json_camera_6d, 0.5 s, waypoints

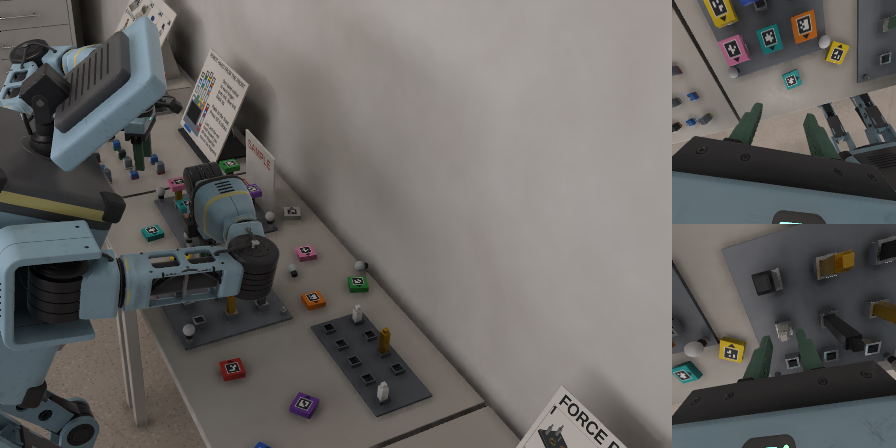R -294 80 1759, -5 83 55, 47 51 -72, 34. L -460 -156 1843, -6 84 54, -3 54 -84, 58. Base. Camera 1114, 6 -83 -55
{"right": {"position": [-0.294, 0.080, 1.759], "rotation": [0.882, -0.219, 0.418, 0.469, 0.508, -0.723], "gripper": 0.034}, "left": {"position": [-0.460, -0.156, 1.843], "rotation": [0.998, 0.063, 0.008, -0.027, 0.544, -0.839], "gripper": 0.058}, "base": [0.000, 0.000, 0.000]}

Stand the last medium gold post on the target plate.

{"right": {"position": [-0.251, 0.034, 1.703], "rotation": [0.882, -0.218, 0.419, 0.469, 0.507, -0.724], "gripper": 0.034}, "left": {"position": [-0.460, -0.156, 1.843], "rotation": [0.998, 0.063, 0.008, -0.027, 0.544, -0.839], "gripper": 0.058}, "base": [0.000, 0.000, 0.000]}
